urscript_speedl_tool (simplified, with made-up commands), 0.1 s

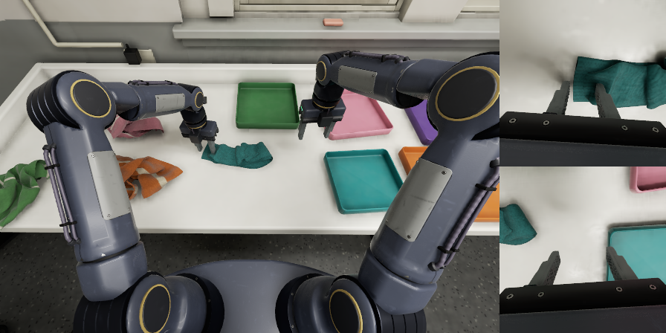R 196 545 483, 0 100 0, 100 0 9, 70. L -154 658 517, 8 100 -2, 97 -8 -23, 38. Base. Head 0 56. Camera 681, 0 83 56, 100 0 0

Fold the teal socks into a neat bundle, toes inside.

right: speedl(in_tool([0.000, 0.000, 0.000, 0.00, 0.00, 0.00]), a=5)
right: rq_move(94)
left: speedl(in_tool([0.000, 0.000, 0.000, 0.00, 0.00, 0.00]), a=5)
left: rq_move(166)
set_base([0.000, 0.000, 0.00])
set_head([0.00, 0.00])
